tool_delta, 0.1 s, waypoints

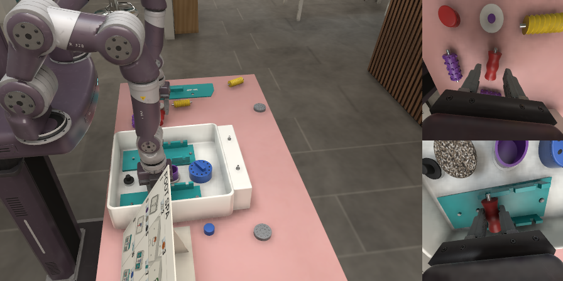R -156 797 668, 0 100 0, 99 0 16, 30. L -205 804 1105, 0 100 0, 100 0 -2, 50. Base. Camera 1637, 0 66 75, 100 0 0

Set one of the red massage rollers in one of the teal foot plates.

R499500503501500499495 L499501505499501500500 B499500500
